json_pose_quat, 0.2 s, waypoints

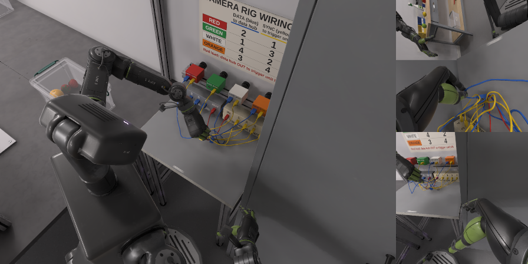R 312 -144 136, -14 61 -78, 98 22 0, 96, tips 15 -12 123, 21 106 124, 4 106 125, -13 107 122, -28 104 102. L 435 208 122, 56 -16 -82, 46 87 15, 0, tips 15 -40 125, 17 -50 125, 7 -44 70, -10 -40 63, -22 -39 56. Base. Camera 61 -356 1085, 30 50 -81, 85 -53 -1
{"right": {"position": [0.312, -0.144, 0.136], "rotation": [0.261, -0.591, -0.735, -0.206], "gripper": 0.096, "thumb": [0.015, -0.012, 0.123], "index": [0.021, 0.106, 0.124], "middle": [0.004, 0.106, 0.125], "ring": [-0.013, 0.107, 0.122], "little": [-0.028, 0.104, 0.102]}, "left": {"position": [0.435, 0.208, 0.122], "rotation": [0.303, 0.251, 0.919, -0.004], "gripper": 0.000, "thumb": [0.015, -0.040, 0.125], "index": [0.017, -0.050, 0.125], "middle": [0.007, -0.044, 0.070], "ring": [-0.010, -0.040, 0.063], "little": [-0.022, -0.039, 0.056]}, "base": [0.000, 0.000, 0.000]}

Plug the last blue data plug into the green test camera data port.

{"right": {"position": [0.312, -0.144, 0.135], "rotation": [0.261, -0.592, -0.735, -0.205]}, "left": {"position": [0.446, 0.196, 0.159], "thumb": [0.018, -0.065, 0.114], "index": [0.022, -0.028, 0.115], "middle": [0.007, -0.044, 0.065], "ring": [-0.010, -0.040, 0.059], "little": [-0.021, -0.040, 0.053]}}
